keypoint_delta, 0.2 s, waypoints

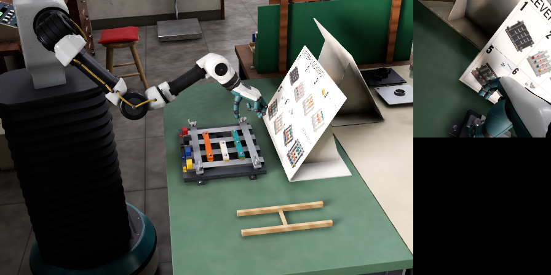R 107 823 1535, -1 100 0, 100 1 8, 65, tips 14 4 125, 24 84 126, 6 84 125, -10 40 66, -21 39 59. Base. Camera 877, -3 51 86, 100 5 0

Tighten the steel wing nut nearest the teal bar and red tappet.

R500500501505500501493500500t504503500i500495500m500495500r500500500l500500500 B500500500
